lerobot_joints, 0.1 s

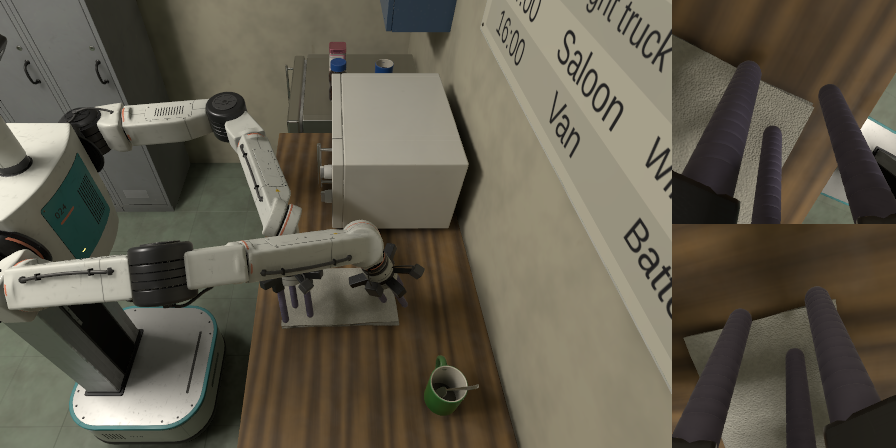R joints 108 7 42 48 108 58 162, 884 -116 926, 40 3 -91, 52 -83 20, 49. L joints 93 13 85 83 -64 -70 41, 637 -162 928, 10 -43 -90, -74 -64 22, 53. Torso joints 706. Camera 725 -676 1842, 1 66 -75, 100 -1 0
{"right_j1.pos": 107.6, "right_j2.pos": 7.3, "right_j3.pos": 42.0, "right_j4.pos": 48.4, "right_j5.pos": 108.4, "right_j6.pos": 58.1, "right_j7.pos": 161.6, "right_grip.pos": 43, "left_j1.pos": 92.7, "left_j2.pos": 13.2, "left_j3.pos": 84.6, "left_j4.pos": 82.6, "left_j5.pos": -63.8, "left_j6.pos": -70.3, "left_j7.pos": 40.7, "left_grip.pos": 45, "t1.pos": 705.6}

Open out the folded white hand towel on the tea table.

{"right_j1.pos": 107.5, "right_j2.pos": 7.2, "right_j3.pos": 42.0, "right_j4.pos": 48.3, "right_j5.pos": 108.5, "right_j6.pos": 58.2, "right_j7.pos": 161.5, "right_grip.pos": 43, "left_j1.pos": 92.7, "left_j2.pos": 13.2, "left_j3.pos": 84.6, "left_j4.pos": 82.5, "left_j5.pos": -63.7, "left_j6.pos": -70.4, "left_j7.pos": 40.7, "left_grip.pos": 45, "t1.pos": 705.6}
